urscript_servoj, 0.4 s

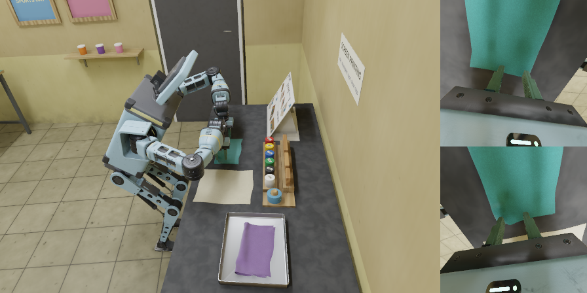R joints 116 32 -81 114 84 -97 -8, 457 -106 33, 3 0 -100, 100 -1 3, 39. L joints 137 30 -106 113 -84 77 -9, 460 102 35, 3 0 -100, -100 1 -3, 39. Torso joints 308. Base. Camera 707 -1500 1112, -14 80 -58, 99 12 -9
servoj([2.0203, 0.5592, -1.4158, 1.9946, 1.4705, -1.6898, -0.1464]) # right
rq_move(164) # right
servoj([2.3992, 0.5235, -1.8480, 1.9773, -1.4648, 1.3466, -0.1625]) # left
rq_move(165) # left
set_torso([0.308])
set_base([0.000, 0.000, 0.0000])

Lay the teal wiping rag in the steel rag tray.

servoj([2.0145, 0.5783, -1.4345, 2.0870, 1.4676, -1.6776, -0.0711]) # right
rq_move(154) # right
servoj([2.4093, 0.5413, -1.8664, 2.0775, -1.4899, 1.3255, -0.0787]) # left
rq_move(156) # left
